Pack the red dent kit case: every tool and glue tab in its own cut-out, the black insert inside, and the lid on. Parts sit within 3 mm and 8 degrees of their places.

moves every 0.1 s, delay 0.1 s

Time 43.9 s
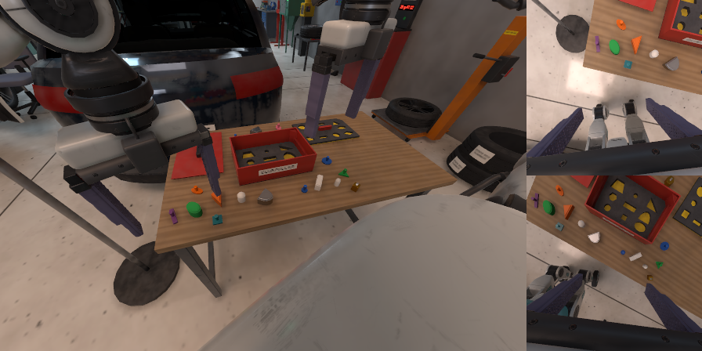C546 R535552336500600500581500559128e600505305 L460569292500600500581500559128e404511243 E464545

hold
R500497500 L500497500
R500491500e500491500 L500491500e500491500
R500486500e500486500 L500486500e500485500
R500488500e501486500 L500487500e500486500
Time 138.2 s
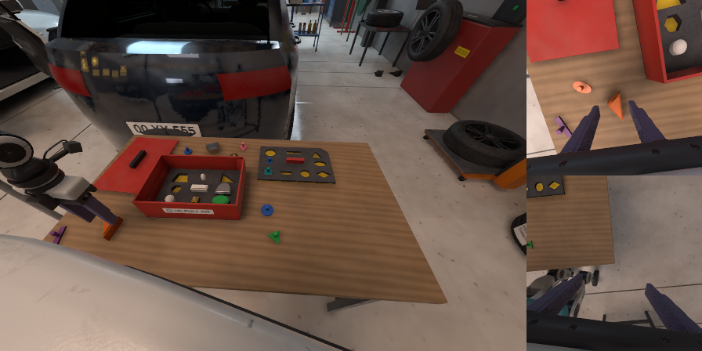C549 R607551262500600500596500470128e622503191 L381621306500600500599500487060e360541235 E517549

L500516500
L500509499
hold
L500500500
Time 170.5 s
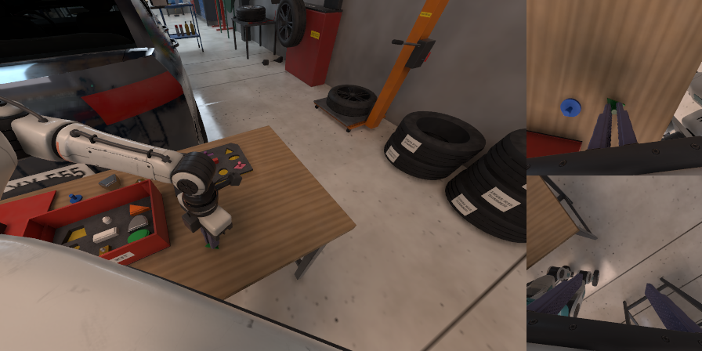C549 R607550262500600500596500470128e622503191 L461627293492599491577501436011e394541304 E517549

L500486505500509500500
L500483511500513500500
L499483519500517500500
L499485529500518500500
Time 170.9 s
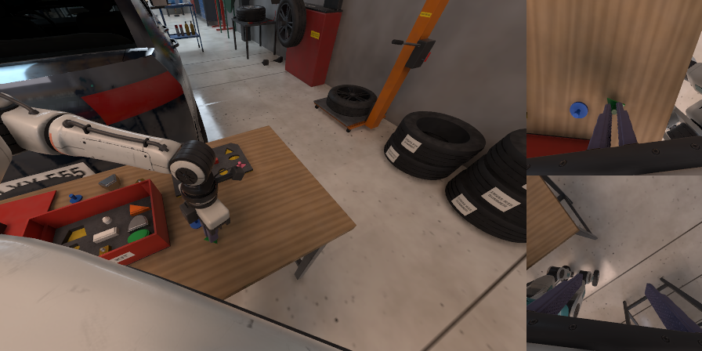C549 R607550262500600500596500470128e622503191 L461622297491599493566501425011e394538304 E517549

L500487536500518500500e504489502
L500489543500518501500e505491504
L499491548500518500500e509493505
L500493551501517500500
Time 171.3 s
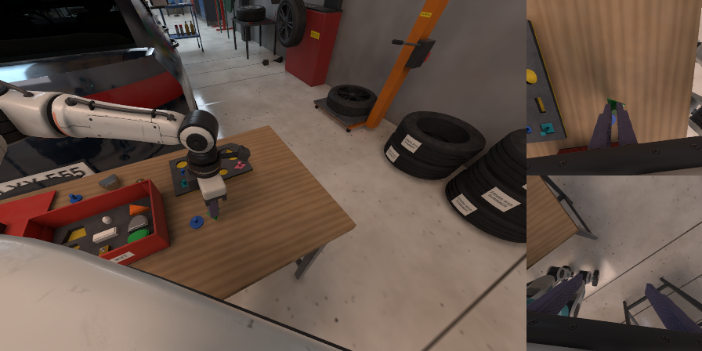C549 R607550262500600500596500470128e622503191 L461616314489599495543500410011e395534305 E517549

L499495552501517500500
L499498553501517500500
L500499554501516500500
L500500553502516500500
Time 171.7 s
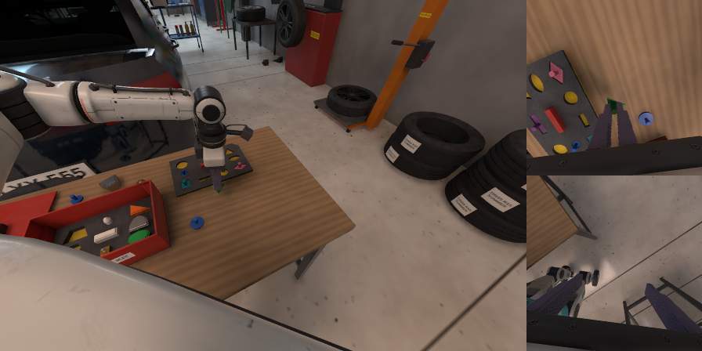C549 R607551262500600500596500470128e622503191 L460615336488599497519499402011e400534308 E517549

L500501553502516500500e520499509
L500502554502517500500e523501510
L500503554501517500500e528503511
L500505552501517500500
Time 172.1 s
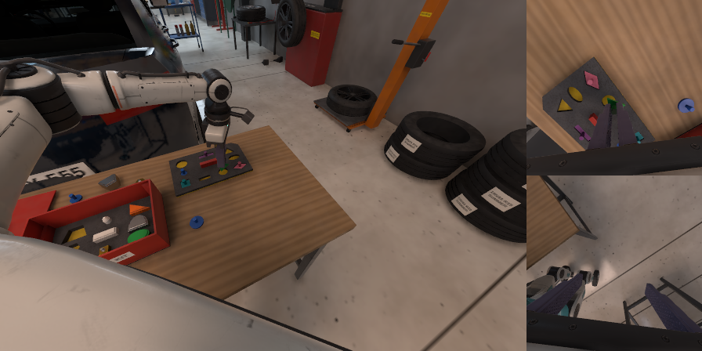C549 R607550262500600500596500470128e622503191 L460615360488599500494499400011e409534312 E517549

L500507550502518500500
L500508545502519500500
L500509539502519500500
L500511532502518500500
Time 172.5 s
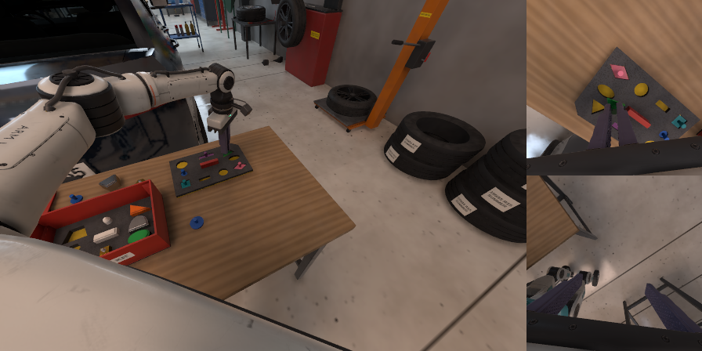C549 R607551262500600500596500470128e622503191 L460618380489599503467499406011e424538316 E517549

L500511524502517501500
L501510515501514501500
L501508507501511500500
L500504503501506500500
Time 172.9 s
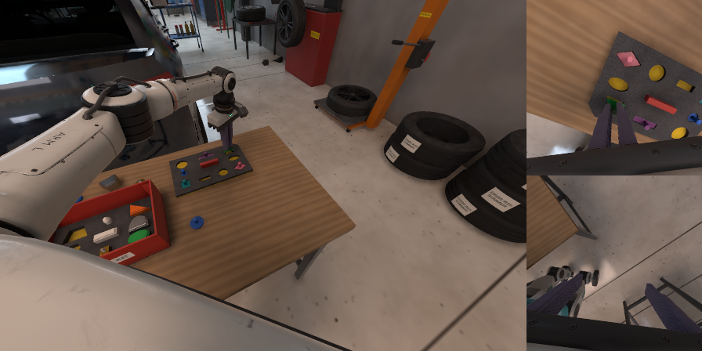C549 R607551262500600500596500470128e622503191 L461622389490599507446500416011e436542317 E517549

hold
L500501500
L500501500500500500500
hold
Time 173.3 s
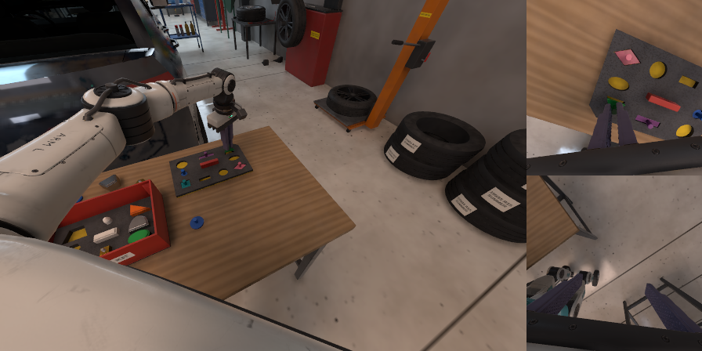C549 R607551262500600500596500470128e622503191 L460622390490599508443501418011e435543317 E517549

hold
L500502500
L500504500
L500505500
L500506500
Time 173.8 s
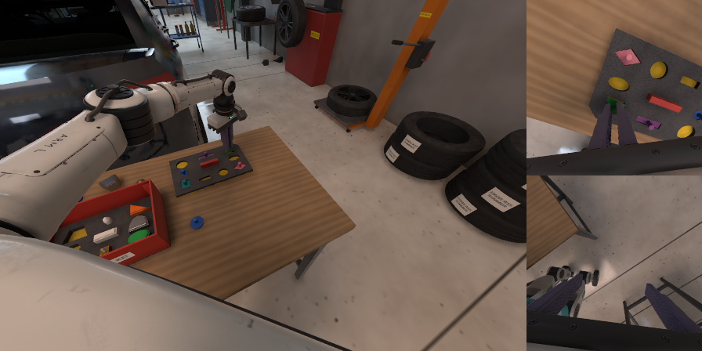C549 R607551262500600500596500470128e622503191 L460624390490599508443501418011e436544317 E517549

L500506500
L500504500
L500502500
hold
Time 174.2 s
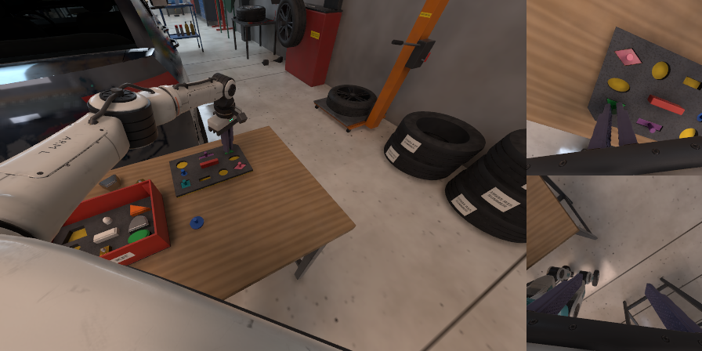C549 R607551262500600500596500470128e622503191 L460626390490599508443501418011e436545317 E517549

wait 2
L500502500
L500504500499500500515
L500503500499500500509
L500501500500500500500
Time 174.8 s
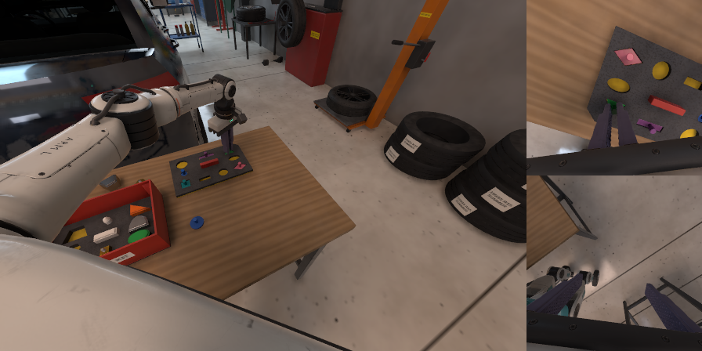C549 R607551262500600500596500470128e622503191 L460627390490599507443500418011e437546317 E517549

hold
hold
hold
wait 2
L500488500
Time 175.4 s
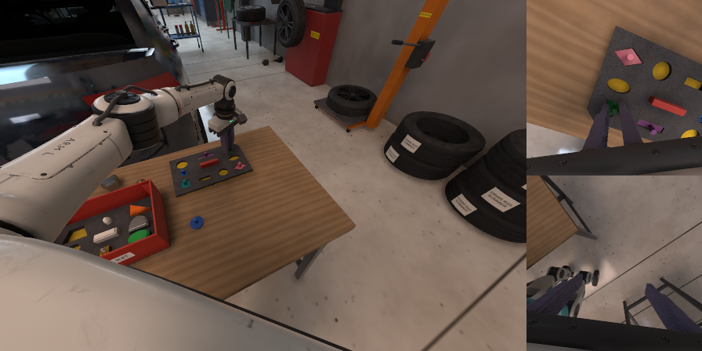C549 R607551262500600500596500470128e622503191 L460627390490599507443500418020e437546317 E517549

L498476499
L488472492499499498500e470481500
L477475484498499497526e454481496
L467481479497499497500e448483491
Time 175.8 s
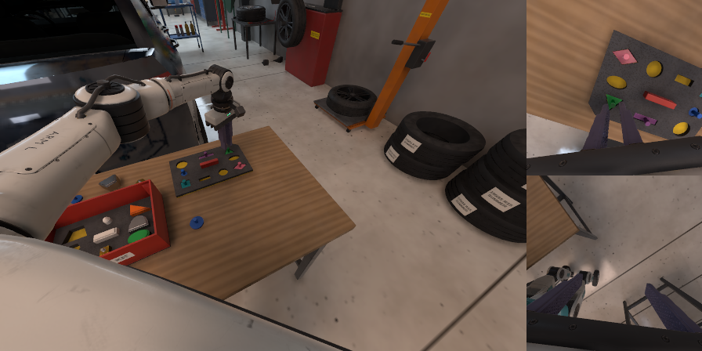C549 R607551262500600500596500470128e622503191 L458618388491599507444501417020e430540317 E517549

L463485477497499497500e449489487
L462488475e451493483
L462489475498499498500e455493481
L462490476497499497500
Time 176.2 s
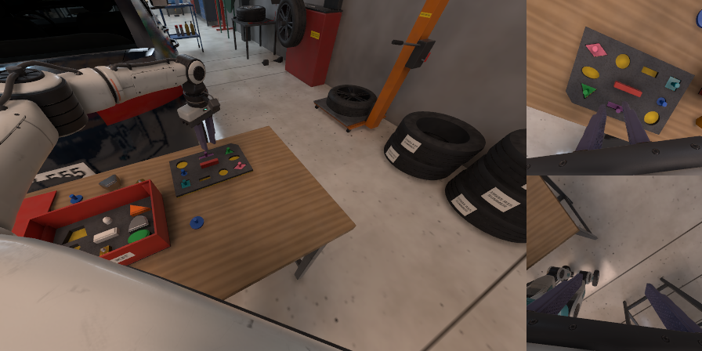C549 R607551262500600500596500470128e622503191 L441611377495600504445501417046e403534309 E517549

L464491478
L472493482498500498500
L481495487497499498500
L491498493498499498500
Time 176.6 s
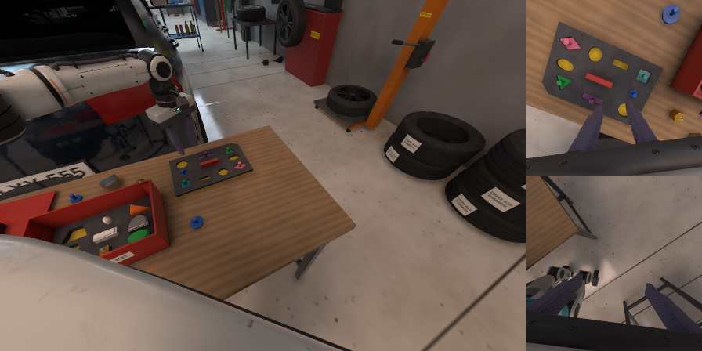C549 R607550262500600500596500470128e622503191 L428607369498600502446501416046e392533303 E517549

hold
hold
L500500500
B500500501
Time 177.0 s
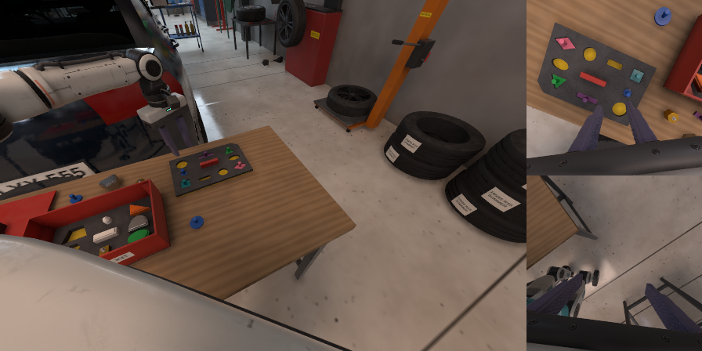C549 R607550262500600500596500470128e622503191 L426607368500600501446501416046e390533301 E517549

B500500511
B500500527
R499500501 L498500500 B500500544
B500500555
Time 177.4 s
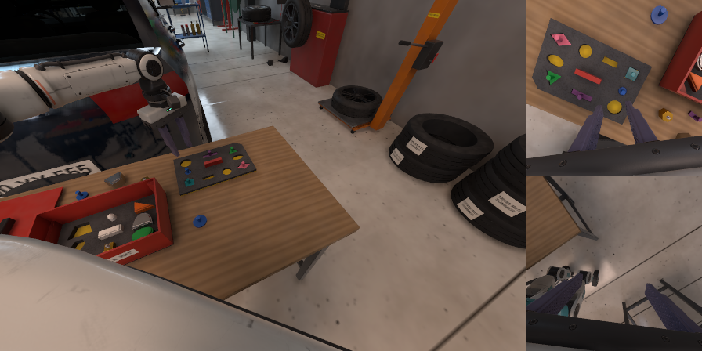C549 R607550262500600500596500470128e622503191 L425607367500600500446500416046e390533301 E517549

L498500500 B500500559
B500500554
R500500500 B500500542
L502500500 B500500524
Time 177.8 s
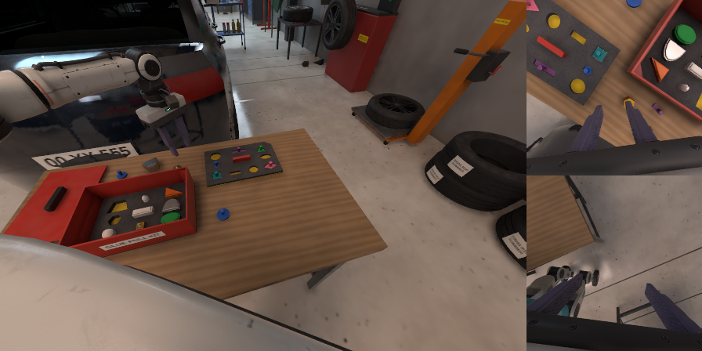C549 R607550262500600500596500470128e622503191 L425607367500600501446501416046e390533301 E517549

hold
R501500499 L502500500
R501500499
hold
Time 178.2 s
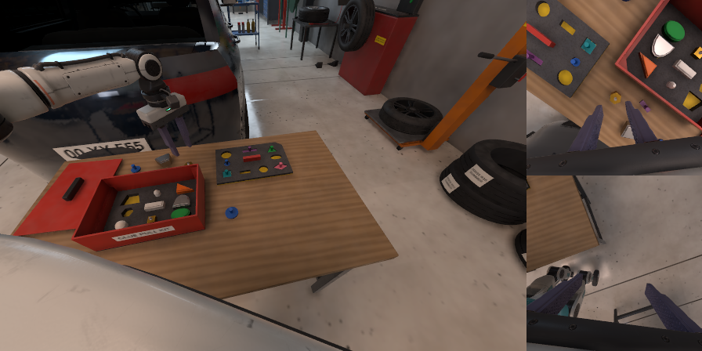C549 R607550262500600500596500470128e622503191 L425607368500600501446501416046e390533301 E517549

hold
hold
hold
L492504495
L482509489
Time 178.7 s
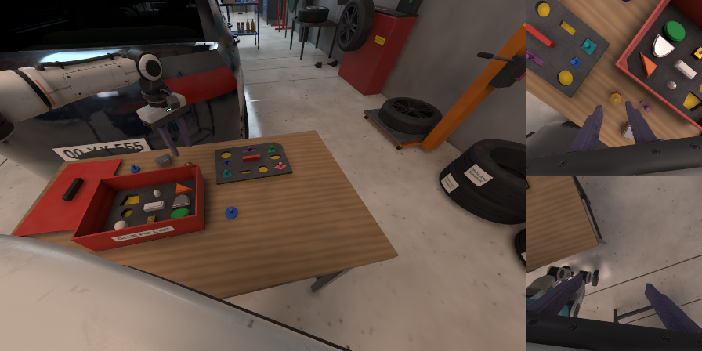C549 R607550262500600500596500470128e622503191 L425607367500600500446500416046e390533301 E517549

L473513484
L468516481
L468519481
L472519483
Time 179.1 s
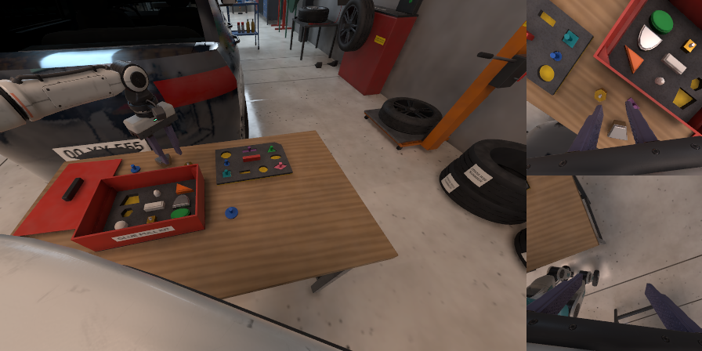C549 R607550262500600500596500470128e622503191 L415612361500600501446501416046e382535294 E517549

L480516487
L488513492
L494508497
L497504499
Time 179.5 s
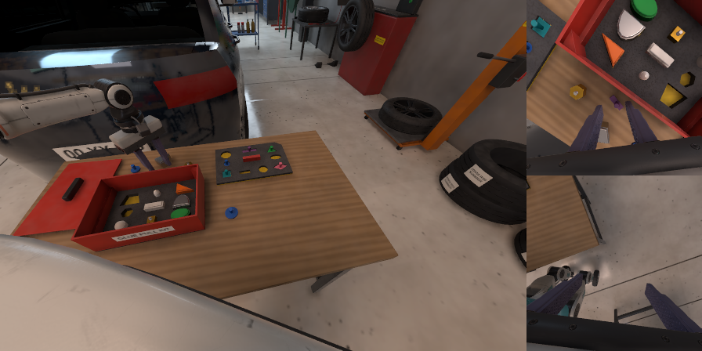C549 R607550262500600500596500470128e622503191 L406619355500600501446501416046e376537287 E517549

L498502499
hold
hold
hold
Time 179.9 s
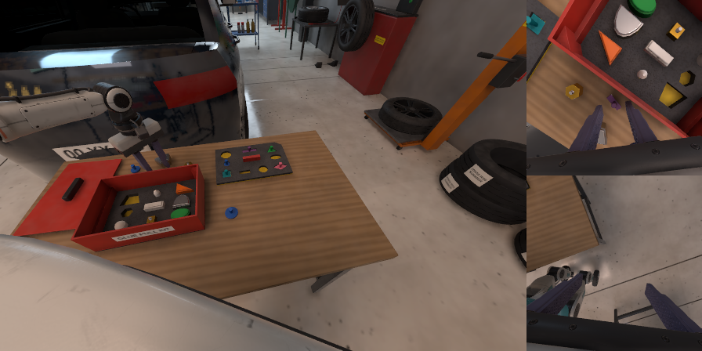C549 R607550262500600500596500470128e622503191 L404621355500600500446500416046e376538287 E517549

hold
L501508500500499500500
L501516500
L501518500
L500514500
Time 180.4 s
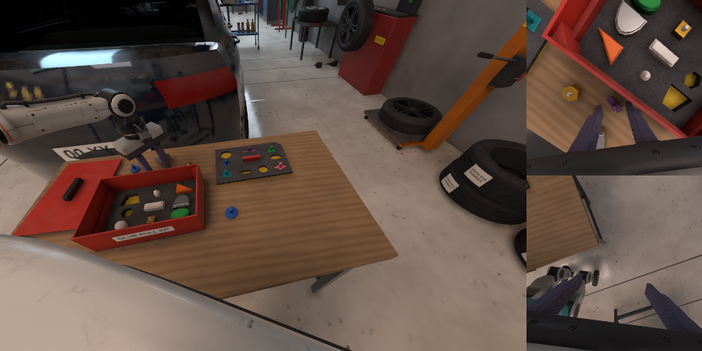C549 R607550262500600500596500470128e622503191 L405625355500600500447500415046e376539287 E517549

L499507500
L500502500
hold
L500500500500500500460
L500500500500500500460
L500500500500500500460
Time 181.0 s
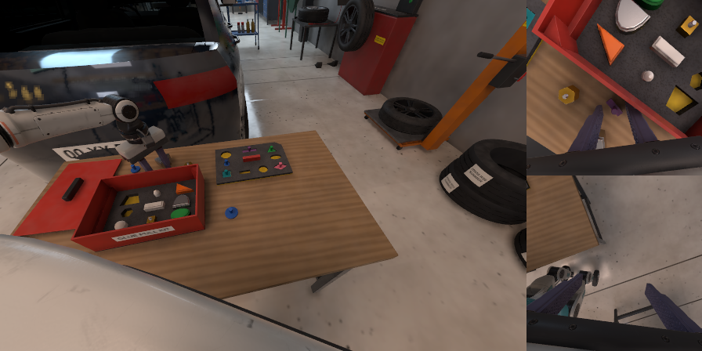C549 R607550262500600500596500470128e622503191 L405628355500600500447500415046e377540288 E517549

hold
L500500500500500500467
hold
hold
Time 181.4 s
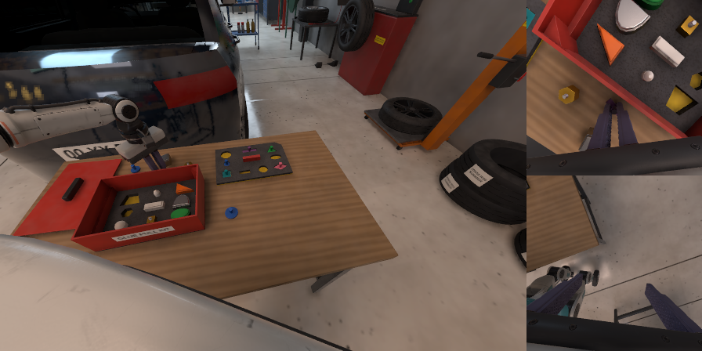C549 R607550262500600500596500470128e622503191 L405628355500600500447500415011e377540288 E517549

hold
L501486500500499500500
L505470500
L514460501500498500500e500489502
L524458501499496500500e507488507
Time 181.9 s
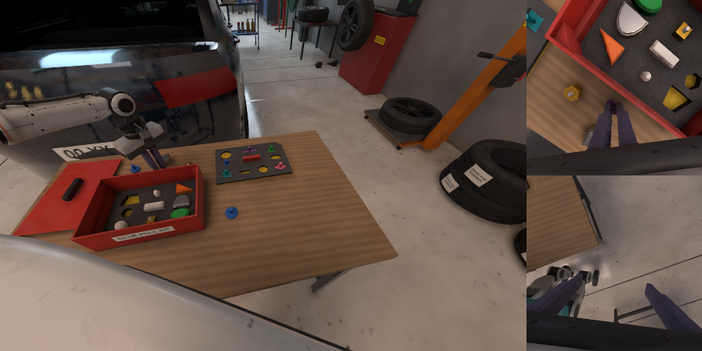C549 R607550262500600500596500470128e622503191 L406621355500600501448501415011e376538287 E517549

L536465502499496500500e511490513
L544475503500497500500e515492517
L550484503500497500500
L552491503499497500500
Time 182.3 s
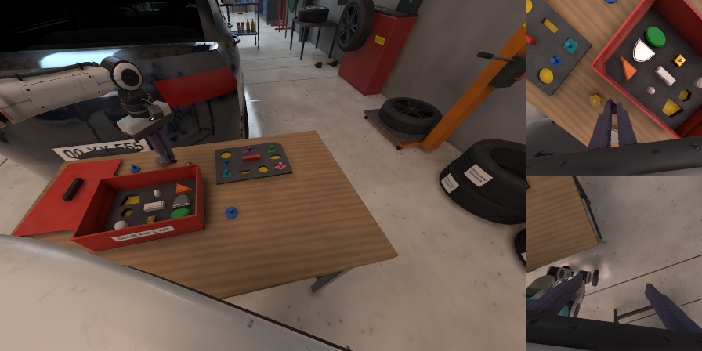C549 R607550262500600500596500470128e622503191 L420606356500600501452501412011e380534292 E517549

L554498503500497500500
L554503504500497499500
L553507504500497499500e532500523
L552510504500497499500e533500521
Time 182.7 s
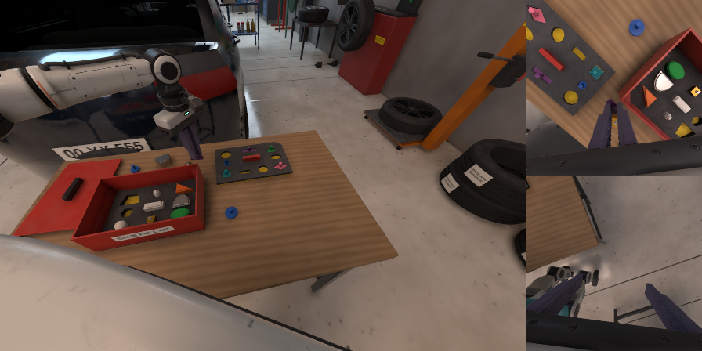C549 R607550262500600500596500470128e622503191 L444604357500600500457500410011e392533303 E517549

L551514503501497500500e536502520
L550517503501497500500
L548520504501496499500
L543523504501496499500
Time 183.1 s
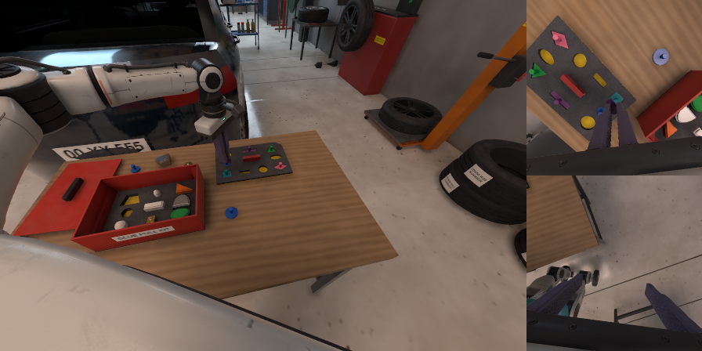C549 R607550262500600500596500470128e622503191 L466610359499600500461500408011e408534312 E517549

L527524502501497500500
L512521500500498500500
L503514500500499499500
L501508500
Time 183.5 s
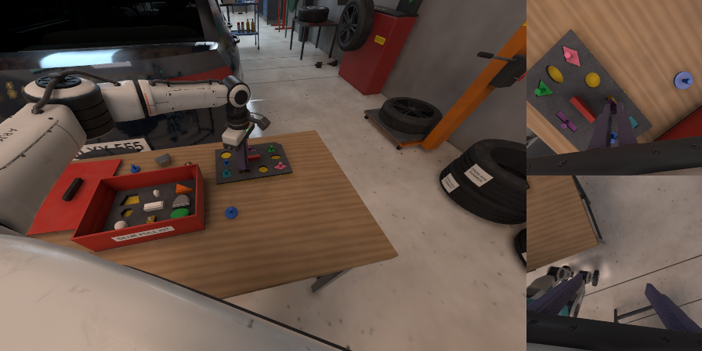C549 R607550262500600500596500470128e622503191 L479620359500600500466500406011e420539316 E517549

hold
hold
hold
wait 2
L500502501500499500500
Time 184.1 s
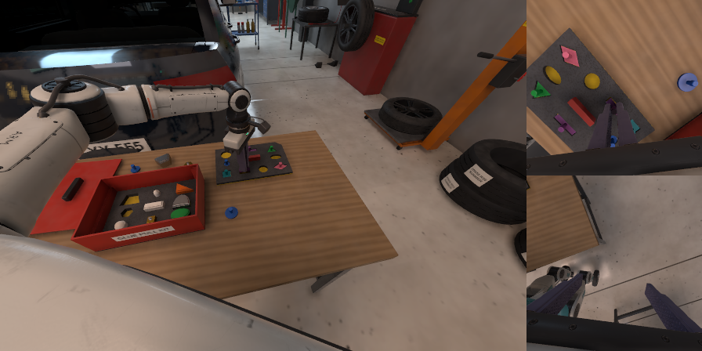C549 R607550262500600500596500470128e622503191 L480622360500600501466501406011e420540315 E517549

L499504501
L500506500
L500506500
L500506500
